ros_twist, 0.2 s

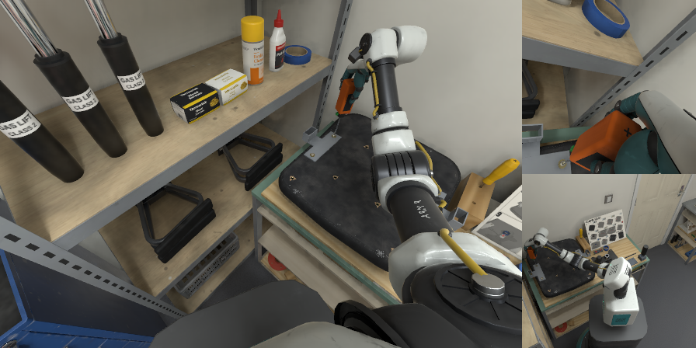R 592 -526 275, 3 3 -100, 99 -16 3, 36, tips 15 19 124, 24 70 125, 6 70 126, -10 43 55, -22 42 51. Base. Head -20 50. Camera 73 -31 677, 59 -22 -78, -34 -94 0

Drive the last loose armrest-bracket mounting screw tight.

twist: {linear: {x: 0.000, y: 0.000, z: 0.000}, angular: {x: 0.00, y: 0.00, z: 0.00}}
gripper: {position: 0.021}
thumb: {thumb_x: 0.000, thumb_y: 0.000, thumb_z: 0.000}
index: {index_x: 0.000, index_y: 0.000, index_z: 0.000}
middle: {middle_x: 0.000, middle_y: 0.000, middle_z: 0.000}
ring: {ring_x: 0.000, ring_y: 0.000, ring_z: 0.000}
little: {little_x: 0.000, little_y: 0.000, little_z: 0.000}
cmd_vel: {linear: {x: 0.000, y: 0.000}, angular: {z: 0.00}}
head: {pan: 0.00, tilt: 0.00}
